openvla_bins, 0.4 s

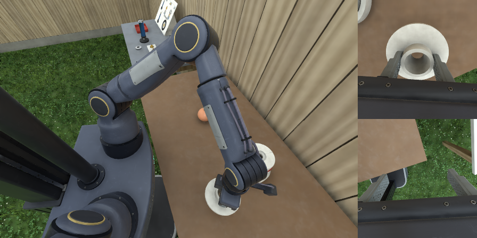R 135 424 206, 1 61 79, 8 78 -61, 110. L 153 252 534, 2 62 79, -35 74 -57, 55. Base. Camera 681, -2 -62 -79

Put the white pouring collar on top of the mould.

128 128 128 128 128 128 255 152 89 106 128 128 128 114 128 128 128
